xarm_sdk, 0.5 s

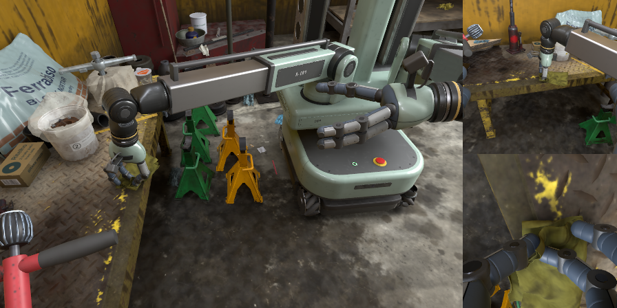R 388 -802 466, 0 -17 -98, -23 -96 17, 12, tips 0 -9 145, 12 36 146, -12 4 144. L 540 -370 759, -27 -95 -18, -96 28 0, 126, tips 0 75 145, 12 -74 147, -12 -74 147. Camera 916 -546 1024, -73 3 -68, 8 100 -4
right.set_servo_cartesian([387.7, -802.4, 465.6, 170.3, -2.1, -12.9])
right.set_gripper_position(79)
right.move_thumb(0.0, -8.6, 145.5)
right.move_index(11.5, 36.2, 146.4)
right.move_middle(-11.5, 4.3, 143.7)
left.set_servo_cartesian([540.4, -369.7, 759.4, -179.9, -79.8, -106.2])
left.set_gripper_position(850)
left.move_thumb(0.0, 75.1, 145.5)
left.move_index(11.5, -74.1, 146.5)
left.move_middle(-11.5, -74.1, 146.5)

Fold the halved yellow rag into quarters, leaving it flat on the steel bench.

right.set_servo_cartesian([386.7, -802.3, 464.2, 171.8, -0.1, -11.8])
right.set_gripper_position(65)
right.move_thumb(0.0, -7.4, 145.0)
right.move_index(11.5, 36.5, 146.2)
right.move_middle(-11.5, 3.2, 143.8)
left.set_servo_cartesian([540.4, -369.6, 759.4, -179.9, -79.8, -106.3])
